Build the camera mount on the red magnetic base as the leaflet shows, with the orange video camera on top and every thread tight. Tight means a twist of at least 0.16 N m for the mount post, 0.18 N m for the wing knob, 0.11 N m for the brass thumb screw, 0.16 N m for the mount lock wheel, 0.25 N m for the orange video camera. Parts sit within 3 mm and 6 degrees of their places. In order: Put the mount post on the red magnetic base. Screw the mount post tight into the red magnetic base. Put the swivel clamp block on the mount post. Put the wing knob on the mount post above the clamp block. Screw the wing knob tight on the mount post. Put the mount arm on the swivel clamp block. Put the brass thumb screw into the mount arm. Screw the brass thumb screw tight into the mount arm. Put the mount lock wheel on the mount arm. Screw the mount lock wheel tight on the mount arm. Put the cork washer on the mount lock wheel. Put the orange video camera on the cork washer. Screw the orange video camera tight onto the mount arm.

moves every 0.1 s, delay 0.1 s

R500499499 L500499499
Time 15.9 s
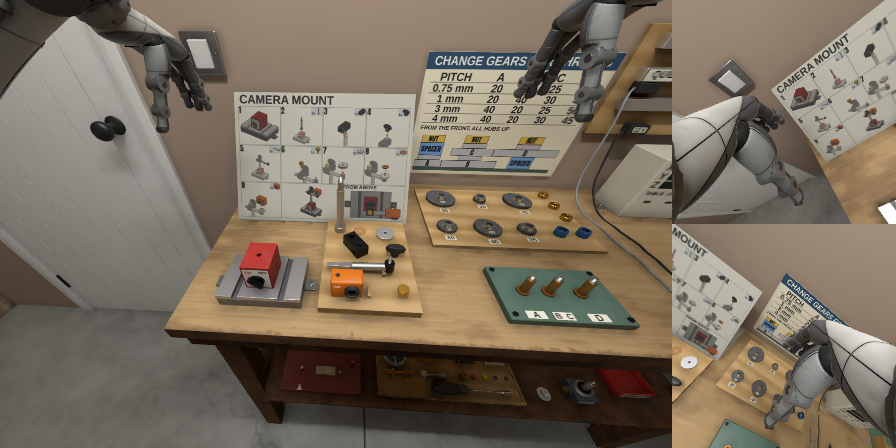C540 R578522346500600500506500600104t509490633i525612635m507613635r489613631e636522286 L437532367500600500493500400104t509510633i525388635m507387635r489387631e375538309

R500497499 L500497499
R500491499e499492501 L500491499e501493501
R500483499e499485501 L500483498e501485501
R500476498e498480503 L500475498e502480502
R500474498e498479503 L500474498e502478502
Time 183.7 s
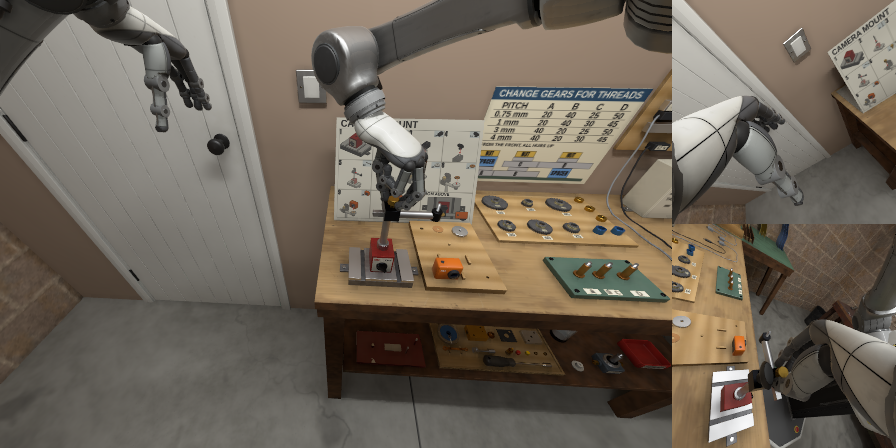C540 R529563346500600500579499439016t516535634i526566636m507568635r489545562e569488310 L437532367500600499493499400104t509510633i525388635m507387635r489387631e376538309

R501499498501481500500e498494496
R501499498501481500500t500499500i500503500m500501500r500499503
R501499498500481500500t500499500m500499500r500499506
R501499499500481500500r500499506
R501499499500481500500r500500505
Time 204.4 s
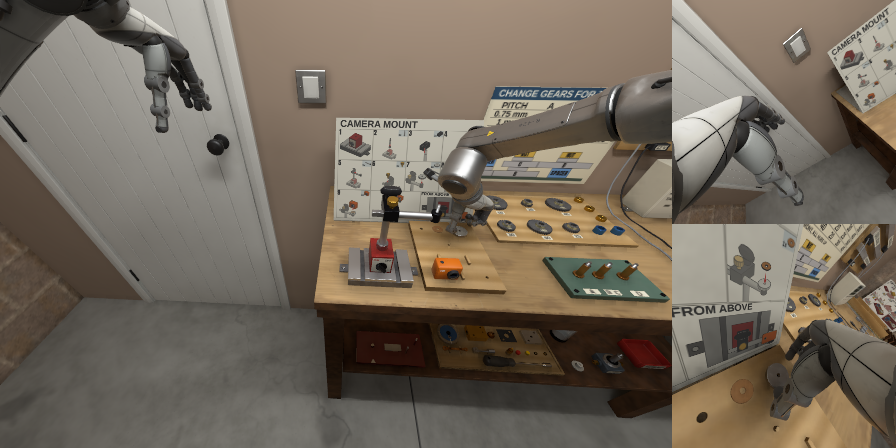C540 R591615383500600499590500544030t514519623i516582624m507547580r489543571e605513311 L437532367500600499493499400104t509510633i525388635m507387635r489387631e375538309

R501505499i501495500
R500503499t500502500i500495500
R500502499t500500499i500499499
Rt500503499i500496499m500500498r500500498
Rt500506499i501494498m500500496r500500497
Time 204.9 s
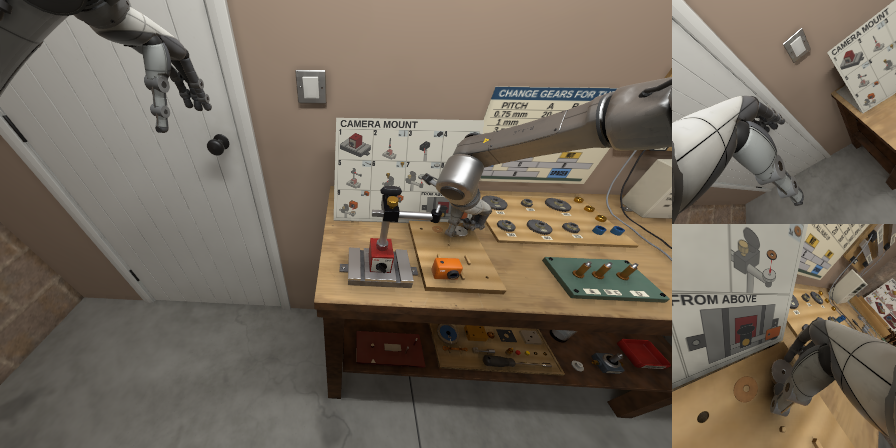C540 R591618383501600500590500544023t515523622i517577624m507547580r489543571e605515313 L437532367500600499493499400104t509510633i525388635m507387635r489387631e375538309

Rt500506499r500500497
Rt500507499i501493499m500500497r500500497
Rt500507499m500500497r500500497
Rt500506499m500500497r500500497
Rt500506499m500500497r500501497
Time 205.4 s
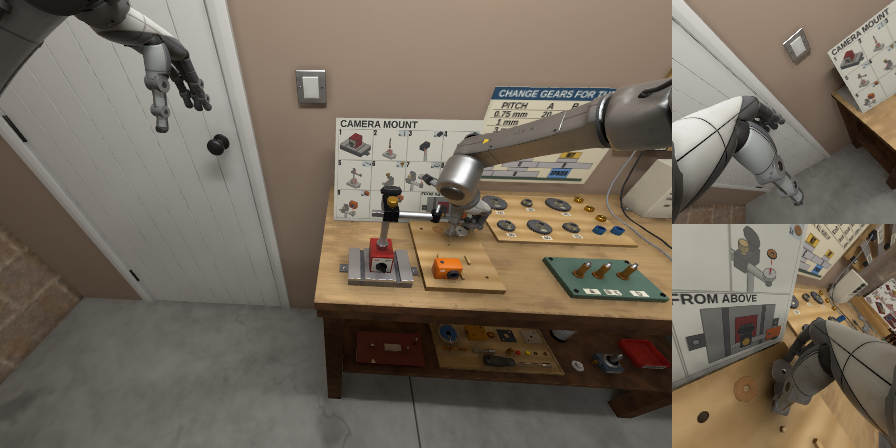C540 R591618383501600500590500544021t515524622i517577623m507547575r489544567e605515313 L437532367500600499493499400104t509510633i525388635m507387635r489387631e375538309

Rt500506499m500500497r500501497
hold
Rt500506499m500500497r500501497
hold
R501496499
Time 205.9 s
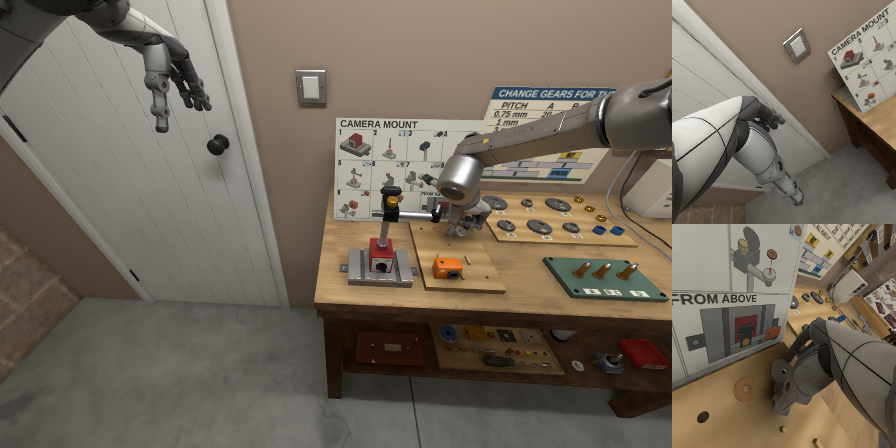C540 R591618383501600500590500544021t515524622i517577623m507547571r489545562e605515313 L437532367500600499493499400104t509510633i525388635m507387635r489387631e375538309

R500492498t500506499m500501498r500501499
R499488497
R496485495t500506499i501496498m500501500r500500501
R490480490t500507499i501495498r500500501
R483474485t500508499i501494498
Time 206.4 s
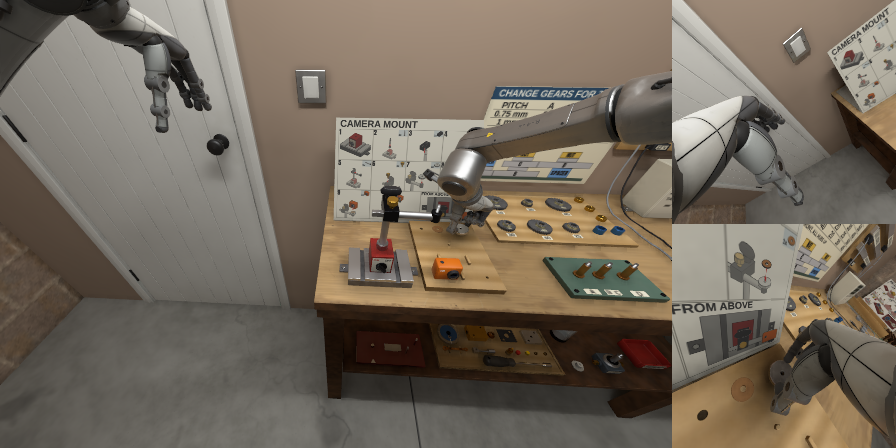C540 R591613382500600500590500544021t515524622i517575623m507548568r489546561e605512311 L437532367500600499493499400104t509510633i525388635m507387635r489387631e375538309

R476466480
R472460477e491473490
R469456475e490471488
R468453475e489472488
R468452475t500507498m500500499r500501499e489473487
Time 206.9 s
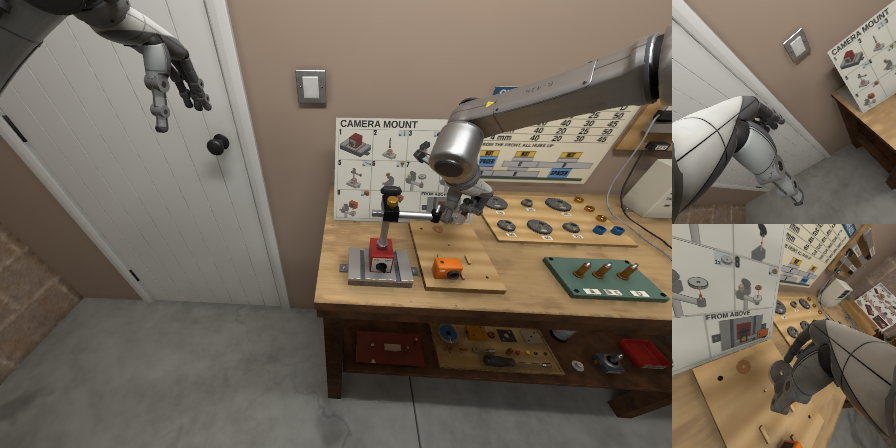C540 R578595372500600500590499544021t515525623i518575623m507548569r489546561e603499305 L437532367500600499493499400104t509510633i525388635m507387635r489387631e375538309

R468452475e488474486
R469452474e488474485
R469453472
R472459471
R476467471
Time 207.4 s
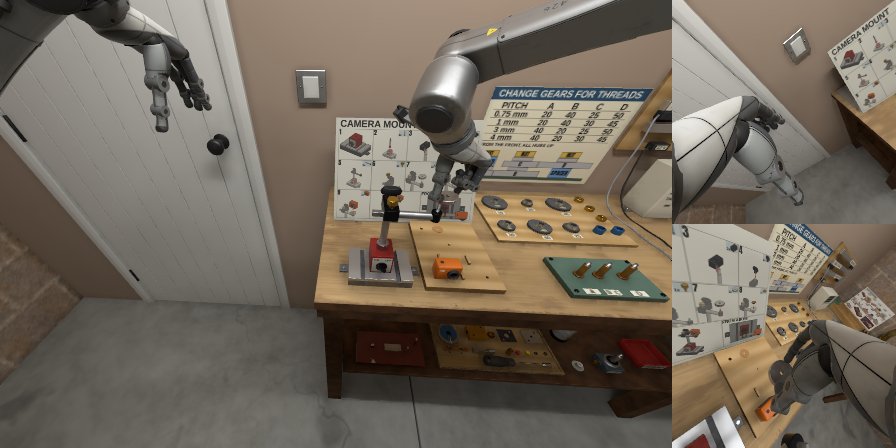C540 R561570359501600500590499544021t515525623i518575623m507548568r489547560e597484296 L437532367500600499493499400104t509510633i525388635m507387635r489387631e375538309

R481478471
R486488473
R492498480
R496503486
R499504493
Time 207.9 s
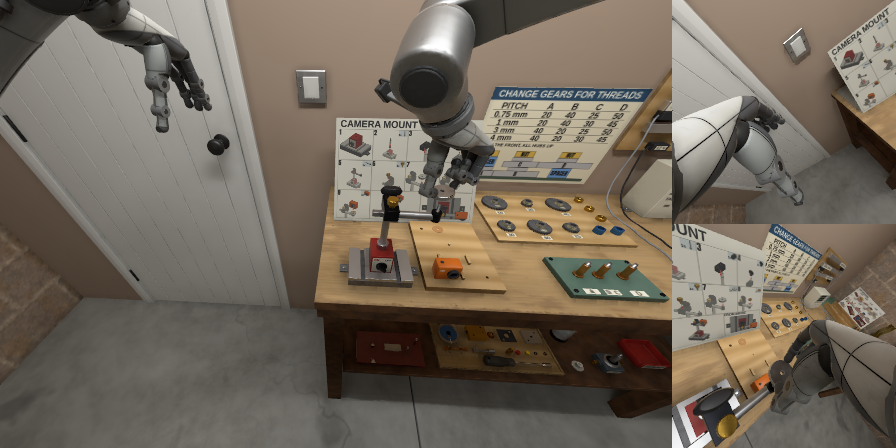C540 R551560346501600500590499544021t515525623i518575623m507548568r489547560e594477291 L437532367500600499493499400104t509510633i525388635m507387635r489387631e375538309

R501501497
hold
hold
hold
hold
R501500499
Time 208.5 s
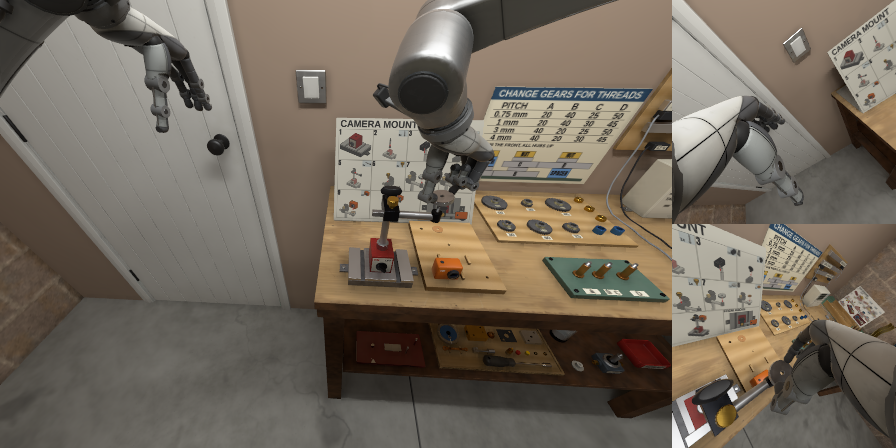C540 R551561344501600500590500544021t515525623i518575623m507548568r489547560e594477291 L437532367500600499493499400104t509510633i525388635m507387635r489387631e375538309

Re499499500
R501500499500499500500
hold
hold
R501499498501500502500
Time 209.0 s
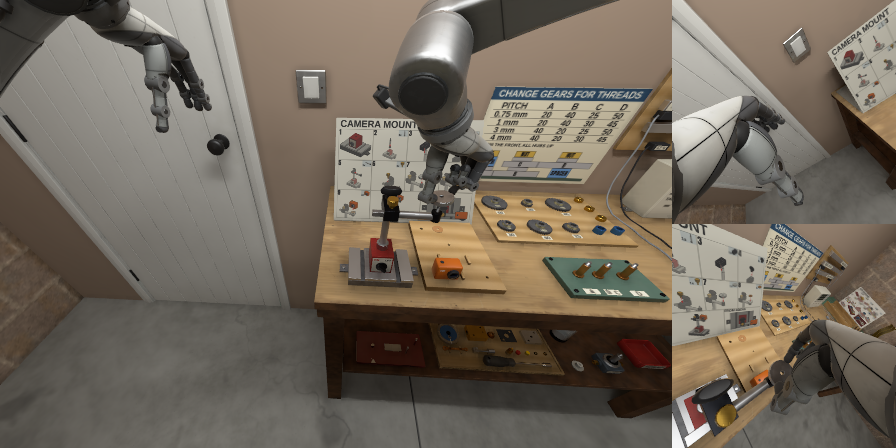C540 R551562344501600499590500544021t515525623i518575623m507548568r489547560e594477291 L437532367500600499493499400104t509510633i525388635m507387635r489387631e375538309

R501500498501500504500
R502502498501500504500
R502504497501500504500
R501505497501500504500
R501504498500500503500
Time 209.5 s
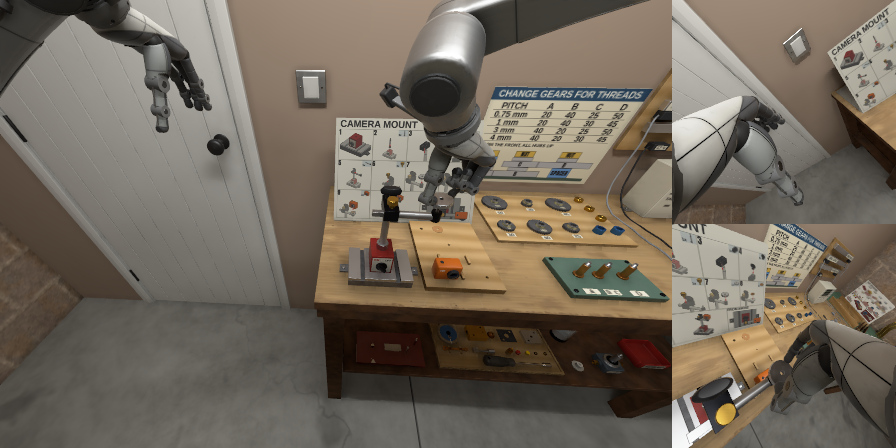C540 R551563344494600501589505544021t515525623i518575623m507548568r489547560e597478290 L437532367500600499493499400104t509510633i525388635m507387635r489387631e375538309

R501503499
R501502499
R501502499
R501502498
R500502498
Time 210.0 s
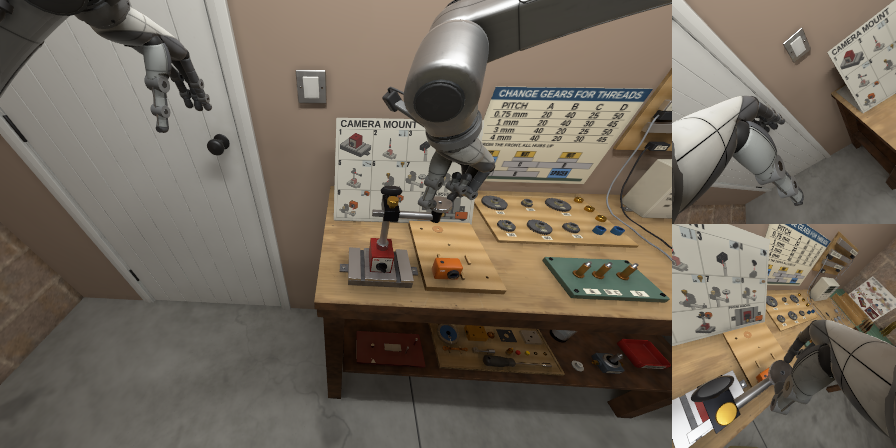C540 R551565344493600501589506544021t515525623i518575623m507548568r489547560e599479290 L437532367500600499493499400104t509510633i525388635m507387635r489387631e375538309

R500502499
R501502499
R501502499
R501502498
hold
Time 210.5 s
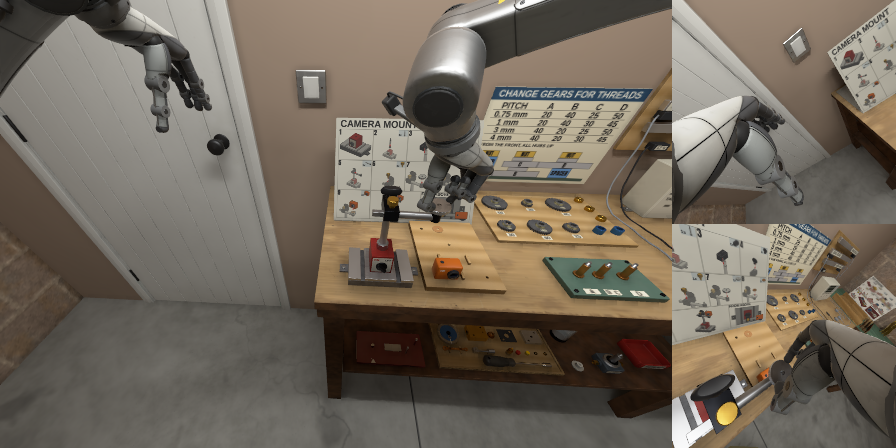C540 R551566344493600501589506544021t515525622i518575623m507548568r489547560e599480291 L437532367500600499493499400104t509510633i525388635m507387635r489387631e375538309

R501499499
hold
hold
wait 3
Rt500504499i500497500
Rt500499500i500499500
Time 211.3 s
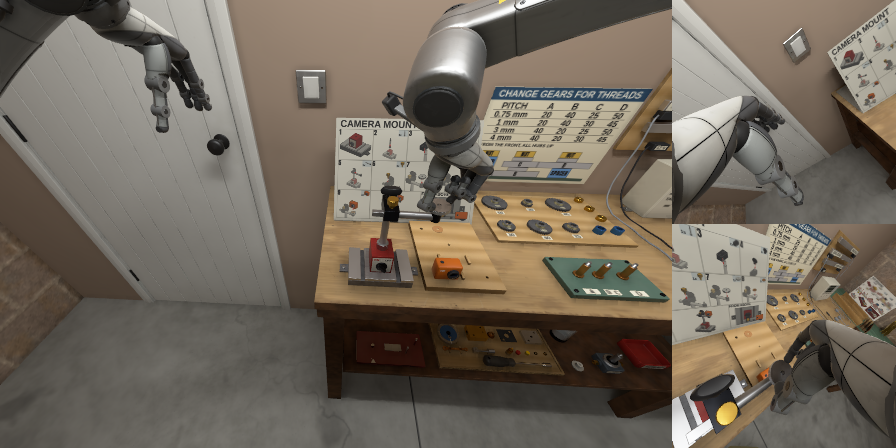C540 R551566344493600501589506544021t515525622i518575623m507548568r489547560e599480291 L437532367500600499493499400104t509510633i525388635m507387635r489387631e375538309

R500497499500500499500i500501500
R500495499500500498500
R500491499500500497500t500498500i500502500
R500489498500500497500t499496500i499505500m500499505r500498504
R500489498500500496500t499495500i499506500m500498508r500499505
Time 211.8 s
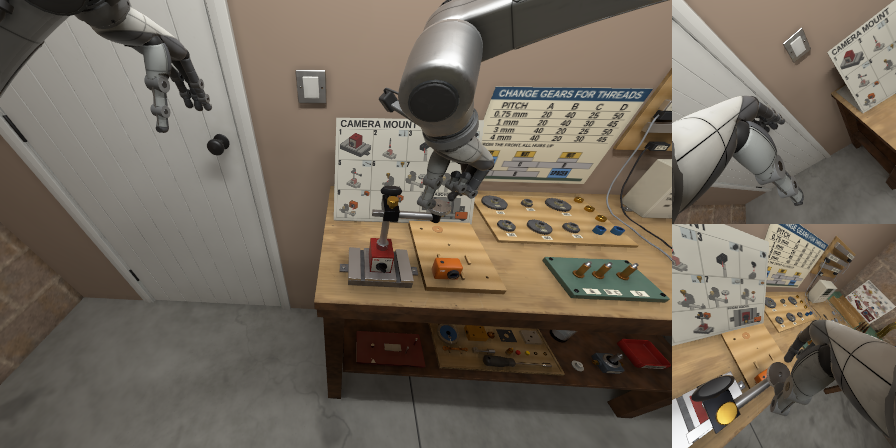C540 R551564344496600501590503544023t515523622i517577623m507548568r489547561e597479291 L437532367500600499493499400104t509510633i525388635m507387635r489387631e375538309

R501491499500500496500m500498508r500499506
R501494500m500500507r500499506
hold
Rm500501503r500498504
Rr500499502
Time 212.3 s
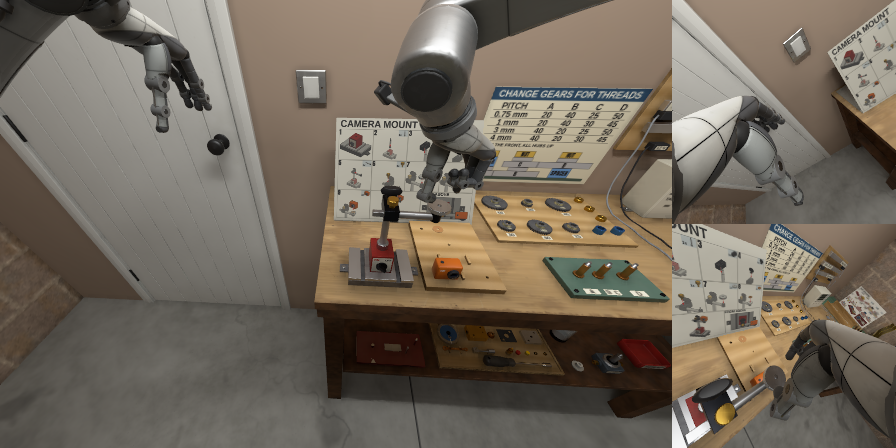C540 R551561344500600500590500544030t514519622i516583623m507547579r489544570e595477290 L437532367500600499493499400104t509510633i525388635m507387635r489387631e375538309

hold
Rt499498503i500504505m500500505
Rt498490509i502513511m499502522
Rt496480511i504522511m498523544
Rt496477507i508520506m499557547
Rt497482502i506514501m501555530
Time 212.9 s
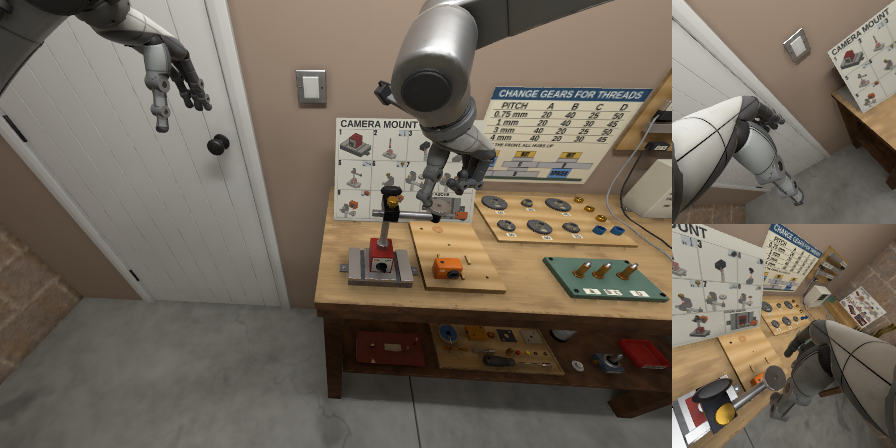C540 R551561344500600500590500544050t512508632i518598634m506551606r489543571e595477290 L437532367500600499493499400104t509510633i525388635m507387635r489387631e375538309

Ri505506499m502540508
Ri502503499m501517500
Ri501501500
Rt500499500
R501500498500498500500t501504501i500495501m500498500
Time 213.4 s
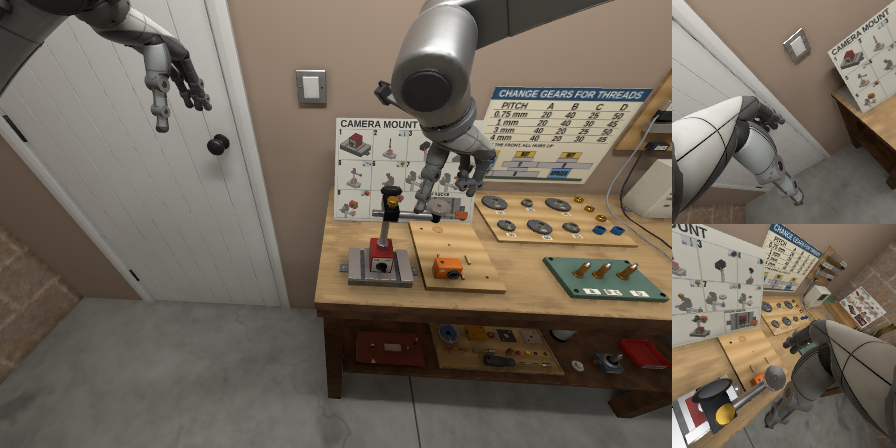C540 R551561344500600500590500544104t509490633i525613635m507612635r489543571e595477290 L437532367500600499493499400104t509510633i525388635m507387635r489387631e375538309

R500500499500487500500t501508501i500491501m500494500
R500499500500474500500t502511501i500490500m500491500
R501499499500461500500t502511500i500490500m500490500e532507484
R501499499500452500500t502510500i500491500m500490500
R500499498500447501500t502509500i500490500m500489500
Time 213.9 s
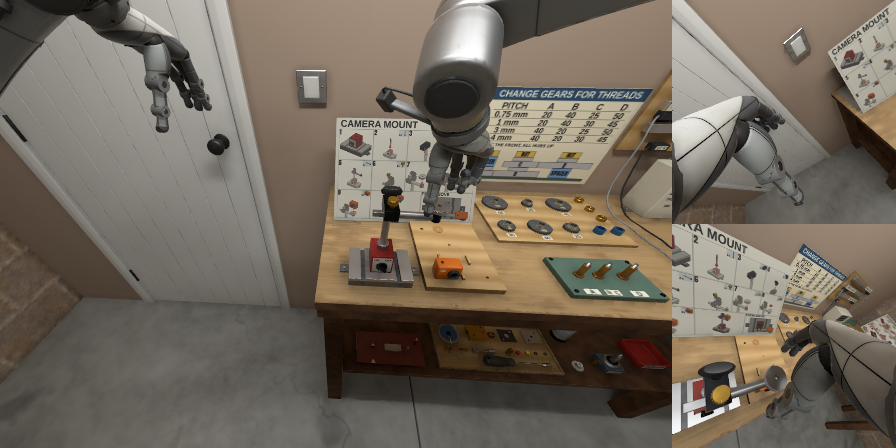C540 R550561344500600500569500573083t511502634i525600636m507603635r489543571e603478286 L437532367501600499493499400104t509510633i525388635m507387635r489387631e375538309

R501499498500446501500t502509500i500490500m500489500e552528476
R502499499500446501500t502510500i500490500m500489500
R502499499501448501500t502510500i500490500m500490500
R502501499501456502500t502509500i500489500m500490500
R501503500500466502500t501509500i500495500m500490500e521526496
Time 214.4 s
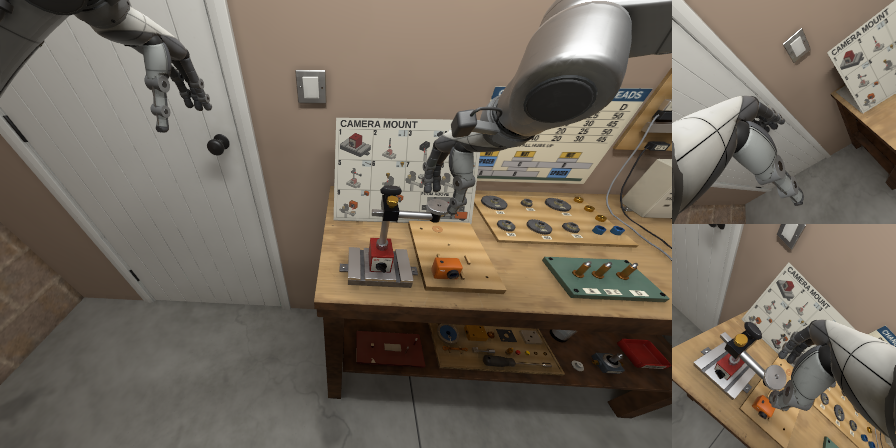C540 R550561344502600499478501598052t513517634i525584636m507586636r489543571e628493275 L437532367500600499493499400104t509510633i525388635m507387635r489387631e375538309

R500505500500481502500t500502500i500495500m500495500
R500507500500493502500t500503500m500496500
R500507498i500497499m500498499
R500505498t501509499i500495499m500495499r500500498
Rt500507499i500496499m500497499r500500497
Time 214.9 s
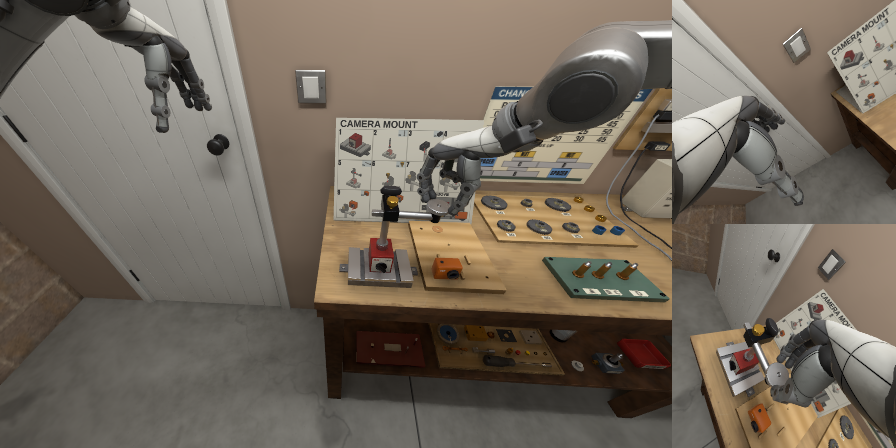C540 R550564345500600500448500585036t514523634i525576636m506576635r489543571e634501274 L437532367500600499493499400104t509510633i525388635m507387635r489387631e375538309

Rt501509498i500495499m500496499r500500497
Rt501509498r500500497
Rt501510498i499494499m500495499r500500497
R500501499500503500500t501512498r500500497
R500501499500514500500t501513498i499493499r500501497
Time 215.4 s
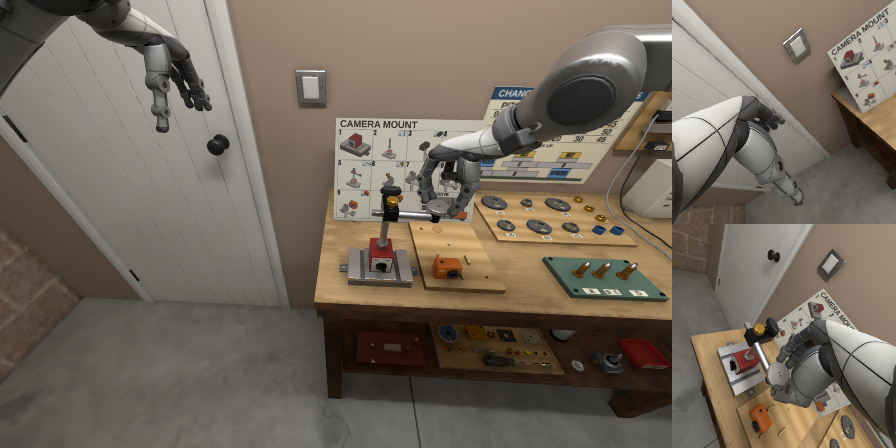C540 R550564345500600500449500586035t514524634i526575635m506575635r489544566e634501274 L437532367500600499493499400104t509510633i525388635m507387635r489387631e375538309

R500502499500528500500t501513498r500501497
R499502499500542499500t501512498i499494499r500501497e470469513
R499502499500551499500t501509498i499495499m500496499
R499502499500556499500t500508499i499496499m500497499r500501498e447464527
R499501500500558499500t500507499r500502499
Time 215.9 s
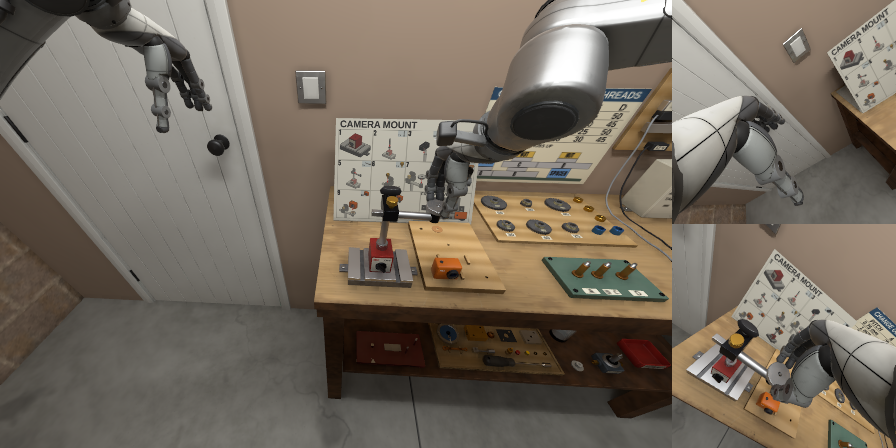C540 R550565345499600499513501599035t514524634i526575635m507575635r489545562e623490278 L437532367500600499493499400104t509510633i525388635m507387635r489387631e375538310

R499501500500559498500t501509499e438476532
R499502500500559498500t501511498i500495499m500496499
R499501500500559498500t501511498e445493530
R500501500500559498500t501511498
R500501500500559499500t501511498r500500499
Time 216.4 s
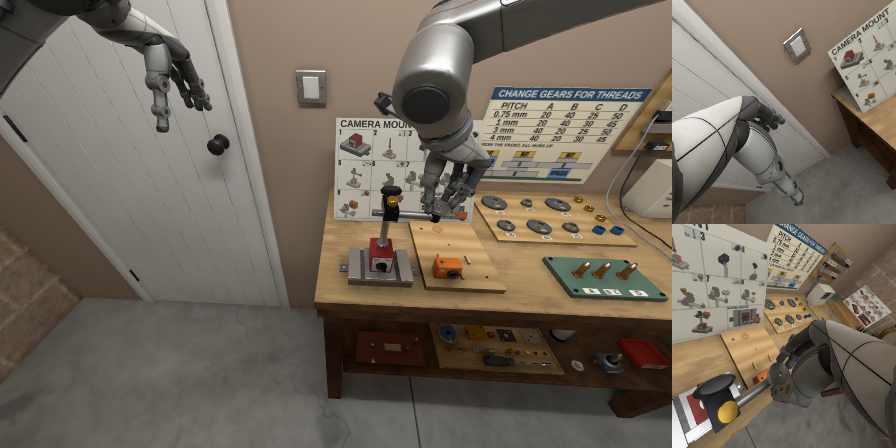C540 R550564344499600500593501536035t514524634i526575635m507576635r489547561e596479292 L437532367500600499493499400104t509510633i525388635m507387635r489387631e375538309

R500502500500558499500t501510498e471511524
R501502500500558499500
R501501500500559499500
R501501500499559500500t501510498i499493499m500494498e498517515
R501502500499558501500t501511498m500493498
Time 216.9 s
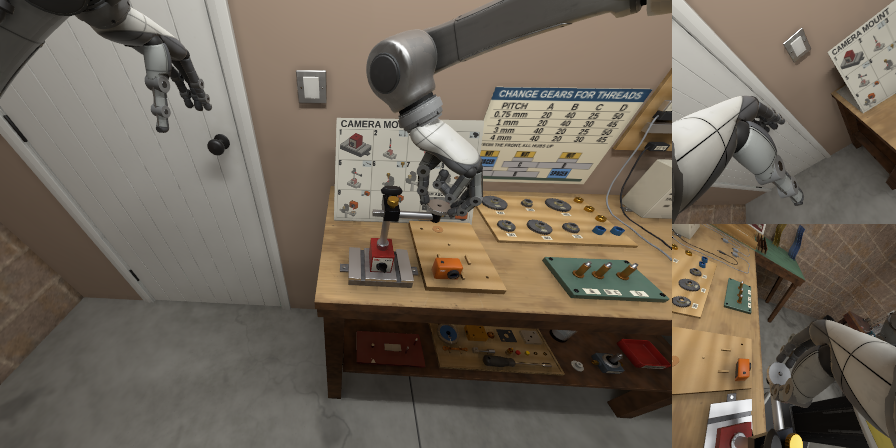C540 R550564344500600500576500435035t514525634i526576635m507576635r489547560e585484303 L437532367500600499493499400104t509510633i525388635m507387635r489387631e376538309

R502501499500558500500t501511498
R502501499500558500500t501510498e528517503
R501502499500559501500t501510498e541522499
R502502500500559501500e549524492
R502501499500559501500t501510499i498494499m500495499e550520484
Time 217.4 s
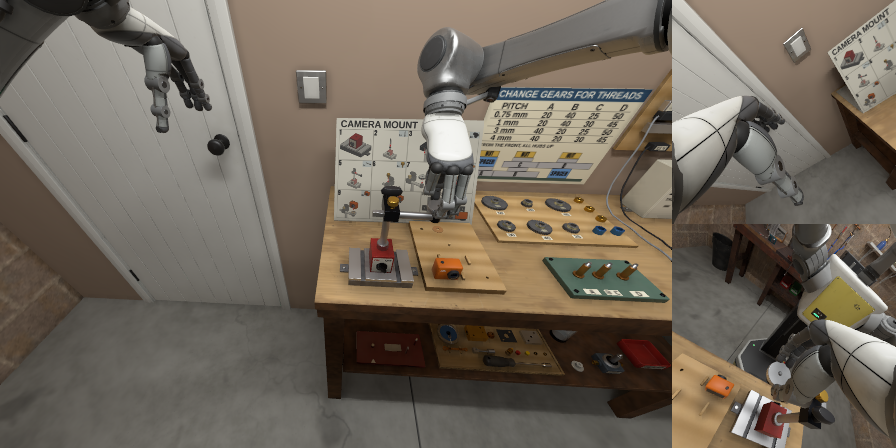C540 R549565344501600500479500402035t514524634i526575636m507576635r489547560e596492304 L437532367500600499493499400104t509510633i525388635m507387635r489387631e375538309

R502501499500559501500t501509499e549515476
R502501499500559501500
R502501499500559501500i499495499m500496499e543505464
R502501499501559501500t501508499e539504462
R502502499501559501500t501507499i499496499m500497499r500500501e533502461
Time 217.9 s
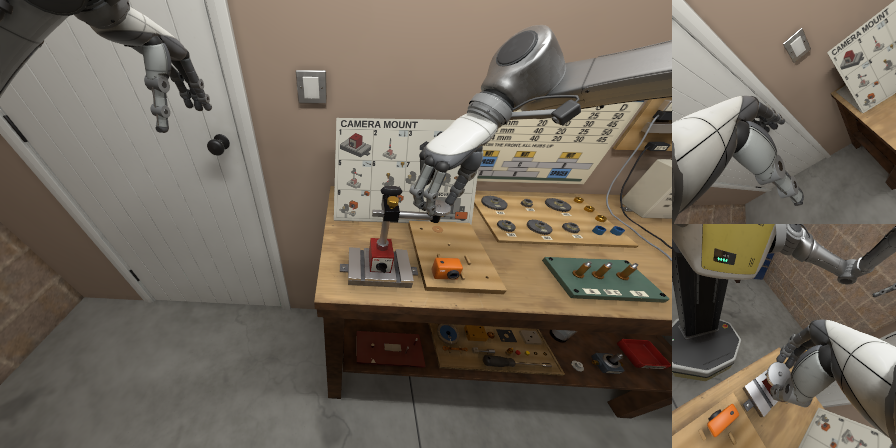C540 R549565345501600500404501472035t514524634i526575636m507576635r489547560e620497290 L437532367500600499493499400104t509510633i525388635m507387635r489387631e375538309

R501501498501558501500t501506499e523496463
R501501498501557501500t501505499i500497499m500497500
R500501498501550502500t500502500i500498500m500499500e495474474
R500500498501539501500t500499500i500500501m500499500r500500499
R500500499500522500500i500501500m500501500
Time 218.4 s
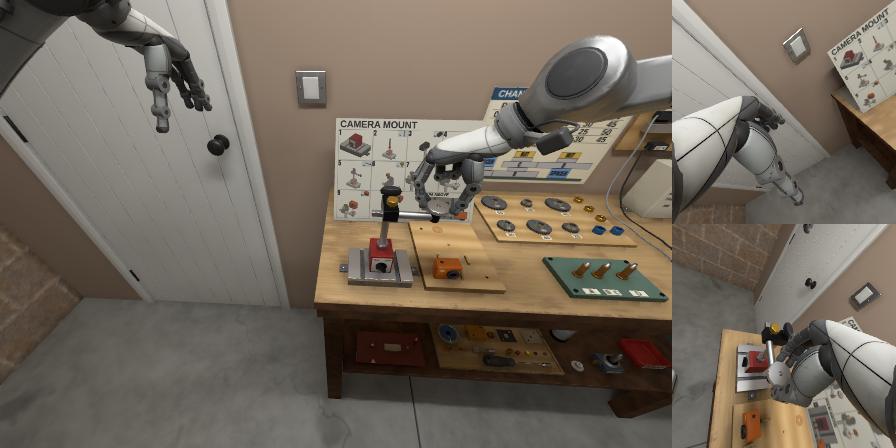C540 R550565345500600500424500565037t514523634i526576636m507577635r489547561e627490271 L437532367500600499493499400104t509510633i525388635m507387635r489387631e375538309

R500500499500506500500
R501500499501489500500t500499500i500501500m500501500
R502499499501474500500t500498500i500503500m500503500
R502500499500459500500t499496500i500505500m500504500r500499503
R501500499499448500500t500497500r500499505
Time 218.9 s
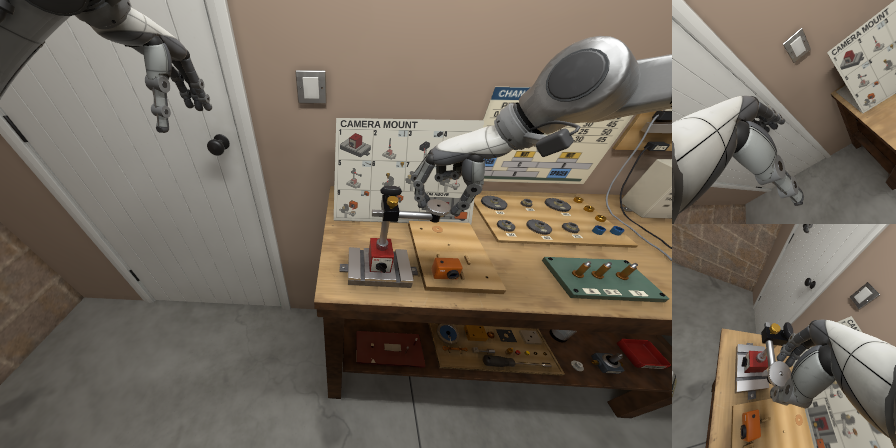C540 R550565345501600500415500553042t514521634i526579636m507579635r489547560e628490271 L437532367500600499493499400104t509510633i525388635m507387635r489387631e375538309

R500499500499443501500t500499500r500499506
R499499500500442501500r500499506
R499499499500442501500r500499505e473515546
R498499499499442500500r500498504
R498499499499442499500r500499503
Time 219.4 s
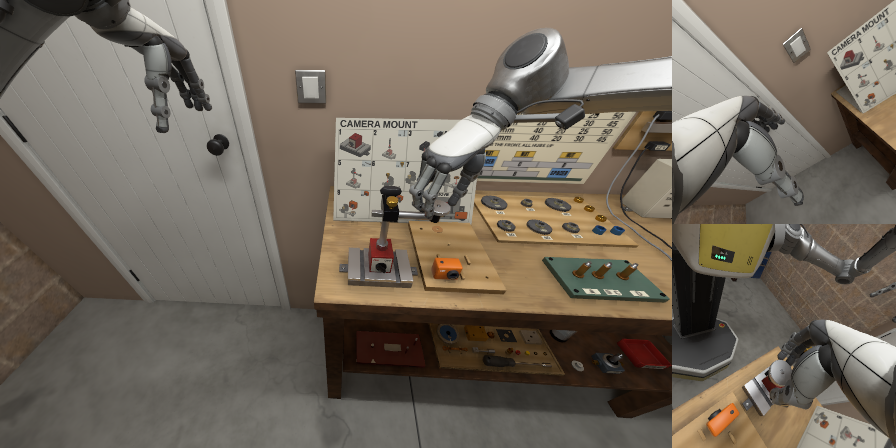C540 R550565344499600501411500454046t513519634i526582636m507582635r489544569e625505290 L437532367500600499493499400104t509510633i525388635m507387635r489387631e375538309

R499500499499442499500e455501539
R499500499500441499500
R499498498500441499500
R499499498500442498500e459493520
R499499499500442498500e455473508
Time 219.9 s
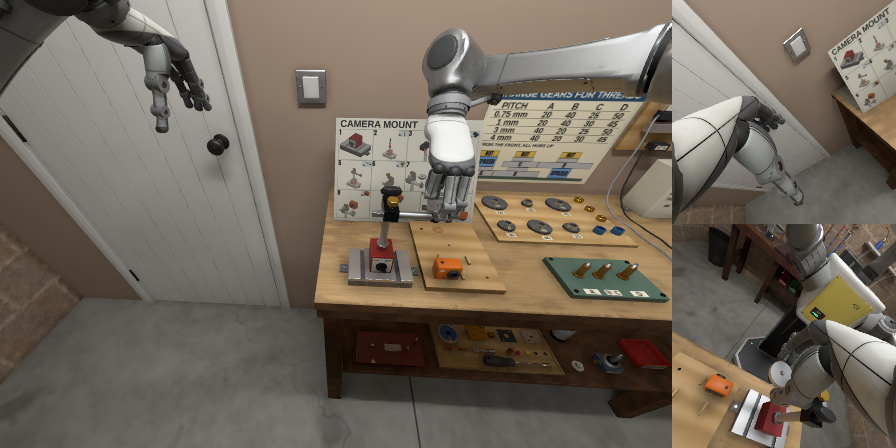C540 R550565344498600500499500400046t513519634i526582636m507582635r489544571e606506308 L437532367500600499493499400104t509510633i525388635m507387635r489387631e375538309

R499498499501442498500e454458497
R499497498501442498500e462459490
R500497498501441498500e474468487
R501498498500441498500
R501498499500442499500e503484486
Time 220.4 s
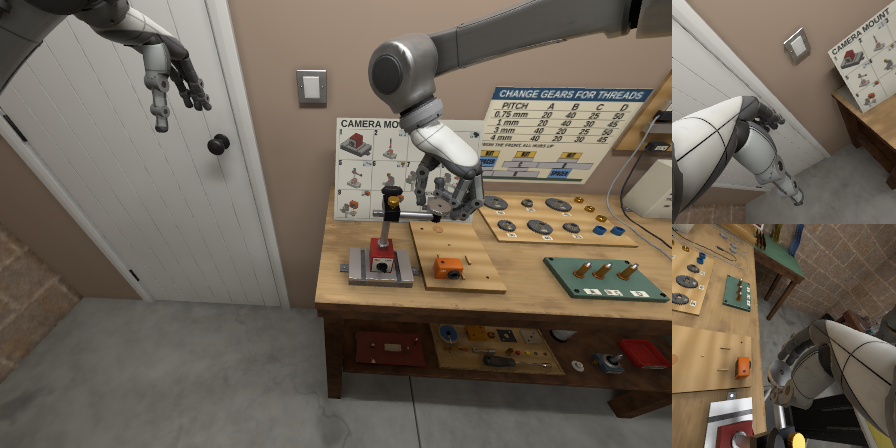C540 R550565344499600500587501452046t513519634i526582636m507582635r489544571e589489306 L437532367500600499493499400104t509510633i525388635m507387635r489387631e376538309

R501499499501442500500
R501498499501442500500
R501498498501442499500e531495478
R501498498501441500500
R500498498501442500500
